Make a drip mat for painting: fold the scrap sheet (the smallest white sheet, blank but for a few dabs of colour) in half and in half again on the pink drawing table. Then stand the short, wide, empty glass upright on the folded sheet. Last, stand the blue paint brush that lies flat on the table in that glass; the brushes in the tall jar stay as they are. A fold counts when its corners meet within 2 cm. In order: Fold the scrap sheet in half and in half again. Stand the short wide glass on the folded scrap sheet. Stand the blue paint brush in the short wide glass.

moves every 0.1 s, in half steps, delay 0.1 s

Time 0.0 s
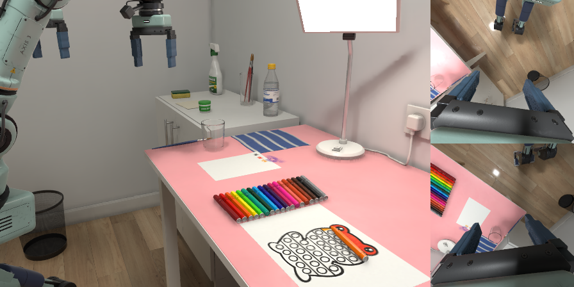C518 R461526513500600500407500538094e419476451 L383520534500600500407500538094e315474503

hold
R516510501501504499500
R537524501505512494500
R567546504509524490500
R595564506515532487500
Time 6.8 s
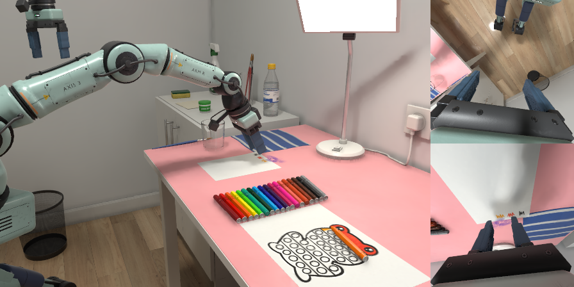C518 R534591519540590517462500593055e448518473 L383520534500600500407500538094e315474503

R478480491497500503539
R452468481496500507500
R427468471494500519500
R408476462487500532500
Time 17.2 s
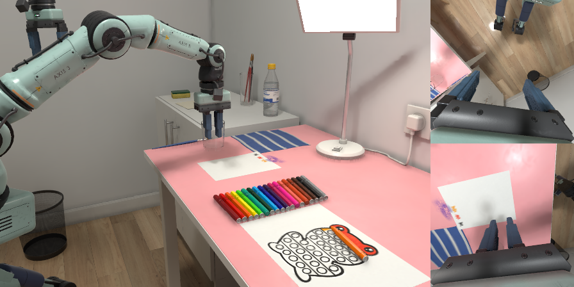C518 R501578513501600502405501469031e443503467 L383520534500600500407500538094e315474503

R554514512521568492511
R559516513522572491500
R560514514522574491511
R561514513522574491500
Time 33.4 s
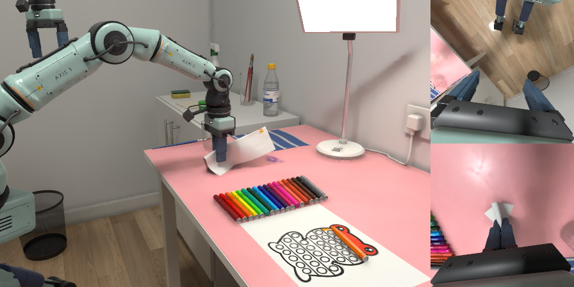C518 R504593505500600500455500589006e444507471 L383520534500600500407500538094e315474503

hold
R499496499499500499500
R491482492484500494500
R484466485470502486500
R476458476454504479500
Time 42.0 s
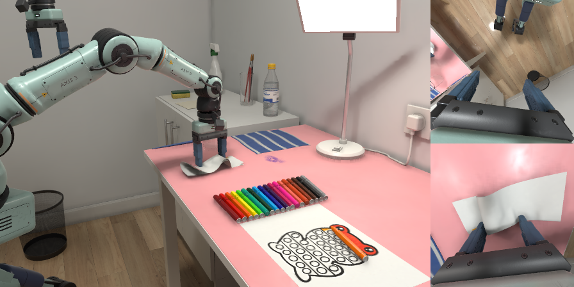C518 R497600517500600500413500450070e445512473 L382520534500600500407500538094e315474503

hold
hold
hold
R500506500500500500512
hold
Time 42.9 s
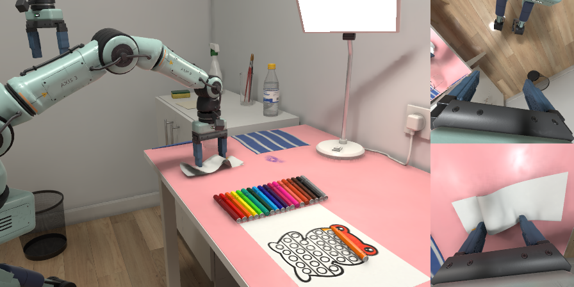C518 R497600517500600500413500450082e445512473 L382520534500600500407500538094e315474503

R499506499500500500511
hold
hold
hold
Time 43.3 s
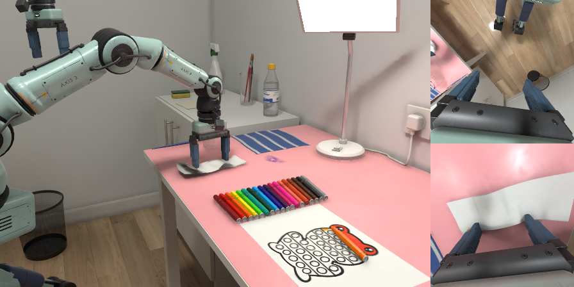C518 R497600517500600500413500450093e445512473 L382520534500600500407500538094e315474503

R500500500
R500476500
R500452500
R500430500
R500426500
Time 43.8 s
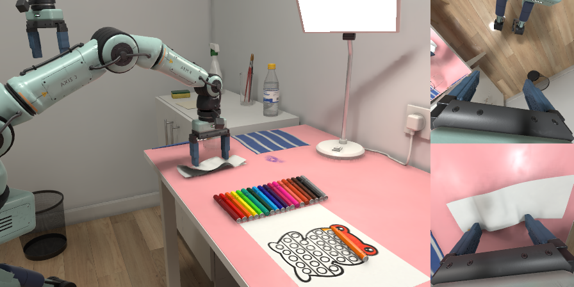C518 R497597517500600500413500450094e444509472 L383520534500600500407500538094e315474503

R500448500
hold
hold
hold
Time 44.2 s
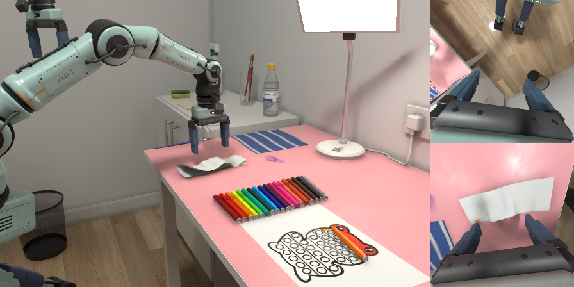C518 R497589517500600500413500450094e443507472 L383520534500600500407500538094e315474503

hold
hold
R497504497500498500465
R493508493500496500460
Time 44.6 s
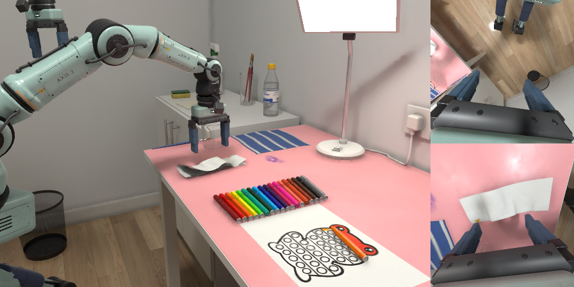C518 R497589517500600500413500450076e443506472 L383520534500600500407500538094e315474503

R490514491500494500460
R490518491500494500460
R490524493500494500464
R490530493500494500500
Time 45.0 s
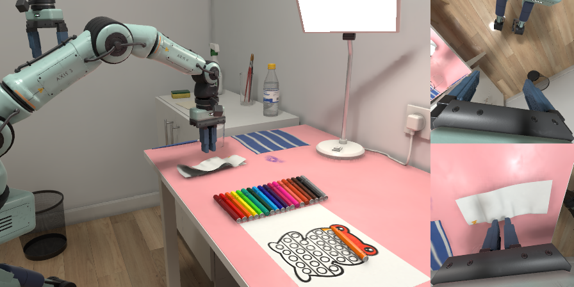C518 R496591516500600500415500448000e443505471 L383520534500600500407500538094e315474503

R493538496
R497542497
R499544499
R500544500
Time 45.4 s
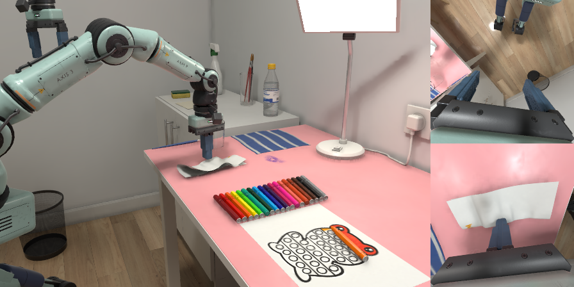C518 R495597516500600500416500446000e443507471 L383520534500600500407500538094e315474503

R500532500
R500518500
R500492500
R501472499500500500534
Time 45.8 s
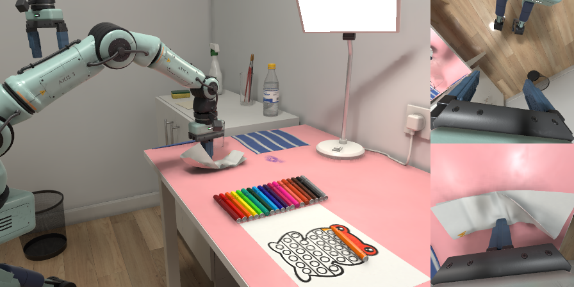C518 R495600516500600500416500446000e444509472 L382520534500600500407500538094e315474503

R501460499
R501456499500500500540
R500462500500500500538
R501466501
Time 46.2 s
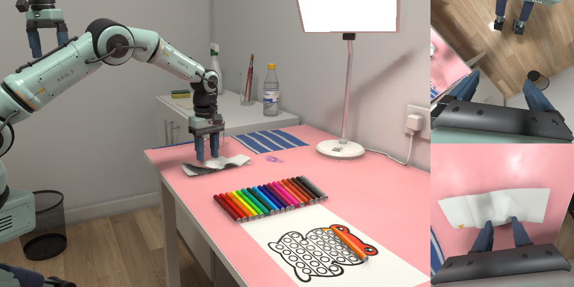C518 R495594515500600500416500446066e443506471 L383520534500600500407500538094e315474503

R501478501
hold
hold
R500498500
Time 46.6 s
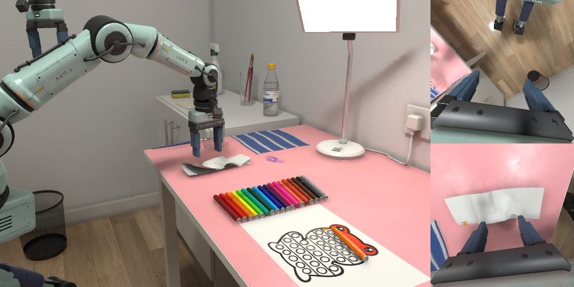C518 R495592515500600500416500446065e442505470 L383520534500600500407500538094e315474503

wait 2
R513512506500504500500
R523524510500510500500
R526538510
R519542506500508500500
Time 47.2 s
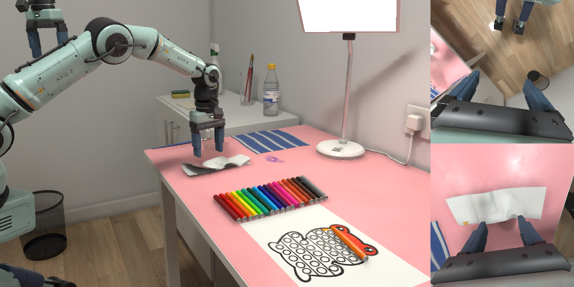C518 R497593516500600500414500448065e444509472 L383520534500600500407500538094e315474503

R510544504
R504540501
R501530501
hold
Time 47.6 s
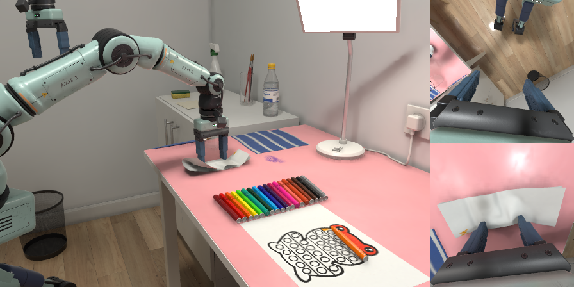C518 R499600517500600500413500450065e445513473 L383520534500600500407500538094e315474503

hold
R500508500500500500490
R500508500500500500490
R500506500500500500497
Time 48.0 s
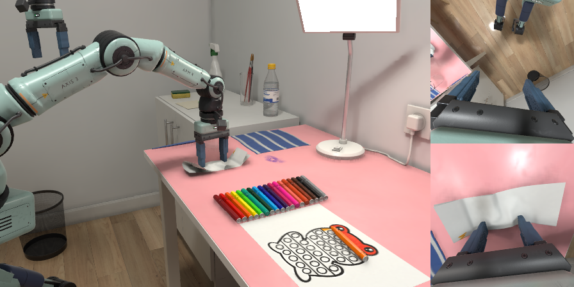C518 R499600517500600500413500451056e446513473 L382520534500600500407500538094e315474503

hold
R500506500500500500490
R499506499500500500490
hold
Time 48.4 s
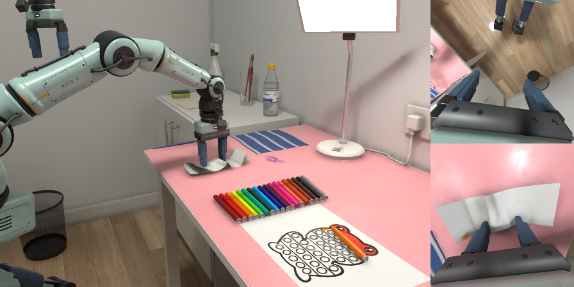C518 R499600517500600500413500451048e446513473 L382520534500600500407500538094e315474503

hold
hold
R499506499500500500493
hold
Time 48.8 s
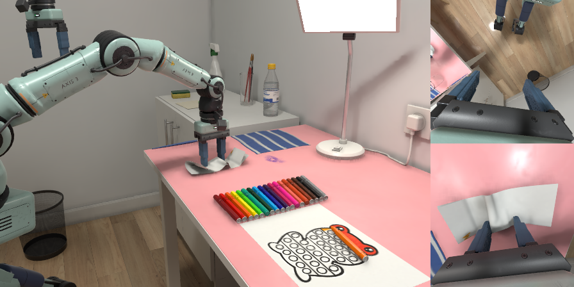C518 R499600517500600500413500451041e446513473 L382520534500600500407500538094e315474503

hold
R500506500
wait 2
R500506500500498500490
R500506500500498500490
hold
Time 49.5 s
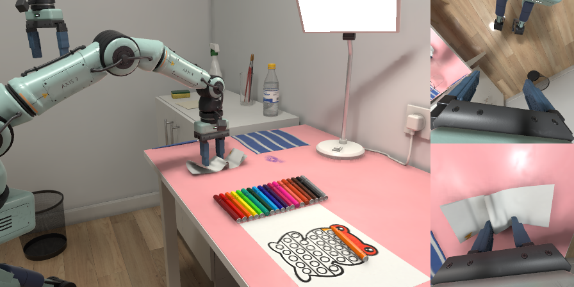C518 R499600517500600500413500450032e446513473 L382520534500600500407500538094e315474503

R500506500500500500500
R500506500500500500493
hold
R500506500500500500491
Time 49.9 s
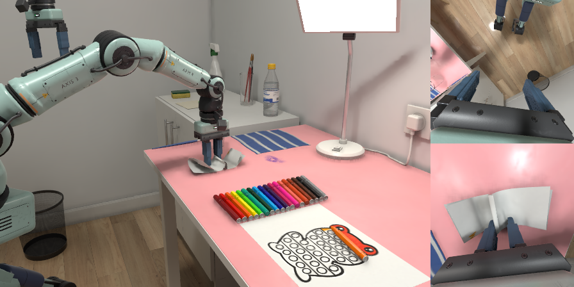C518 R499600517500600500413500450025e446513473 L382520534500600500407500538094e315474503

hold
hold
hold
hold
R499506499500500500495
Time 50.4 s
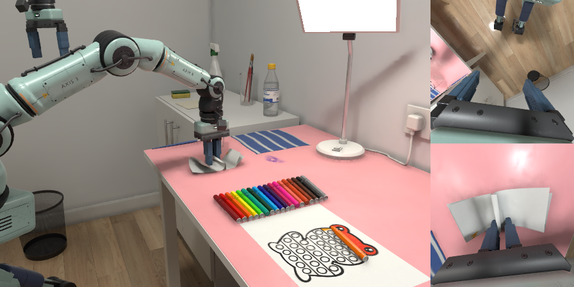C518 R499600517500600500413500450016e446513473 L382520534500600500407500538094e315474503

hold
R500506500500500500496
R500506500
hold
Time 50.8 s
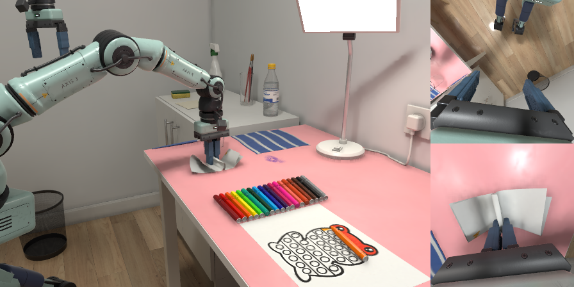C518 R499600517500600500413500450008e445513473 L382520534500600500407500538094e315474503

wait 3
R500504500
hold
R500504500500500500495
hold
hold
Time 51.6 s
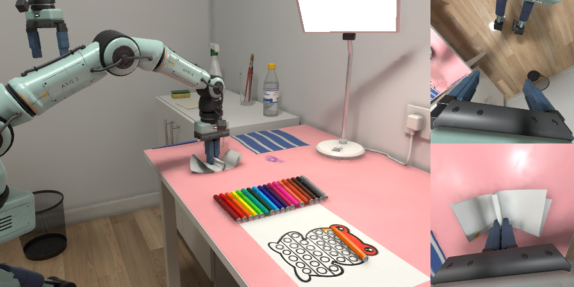C518 R499600517500600500413500450002e445513473 L382520534500600500407500538094e315474503

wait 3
R500500500
R500496500
R500484500
R500460500
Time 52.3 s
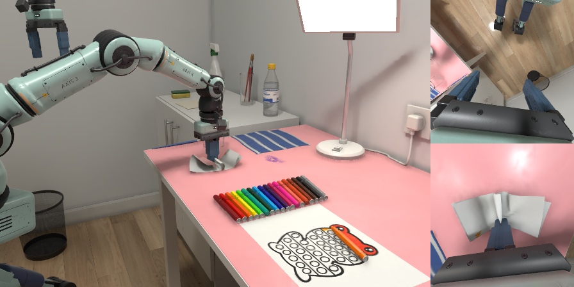C518 R499600517500600500413500451002e445512473 L383520534500600500407500538094e315474503

R500436500501502499500
R506412500504508490500
R513398495509516481500
R522390493513528468500
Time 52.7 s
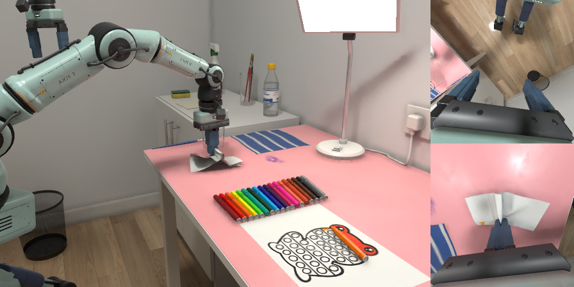C518 R500588517504600502412504453002e443505471 L383520534500600500407500538094e315474503

R531396490515536457500
R539422490512542446500
R548452487507546439500
R555480485501550433500
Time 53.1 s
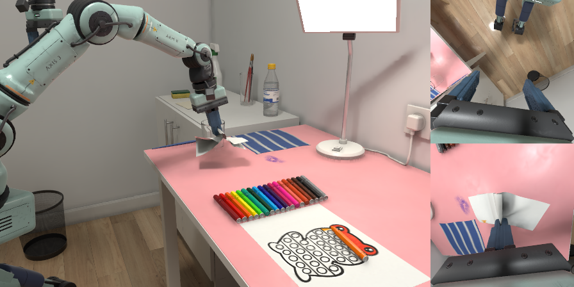C518 R505575515530595504409530473002e434493467 L383520534500600500407500538094e315474503

R560494485500554429500
R560500485498556425500
R560498485498558422500
R557496485496558421500
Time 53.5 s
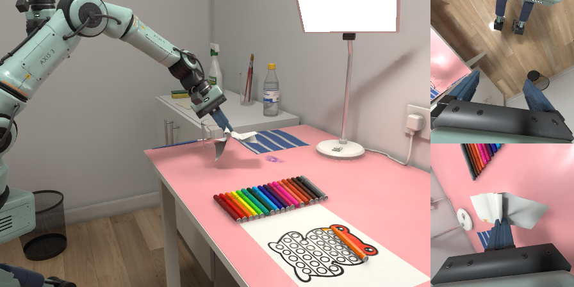C518 R514575512562577489422563498002e427493477 L383520534500600500407500538094e315474503

R556492483498556422500
R549490485497552427500
R541492488497544438500
R525494493498528458500
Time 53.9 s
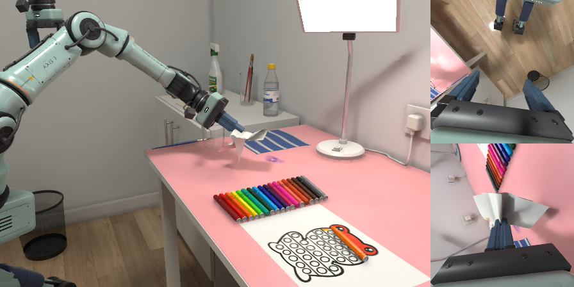C518 R522574509581549467453587515002e421507494 L383520534500600500407500538094e315474503

hold
hold
hold
hold
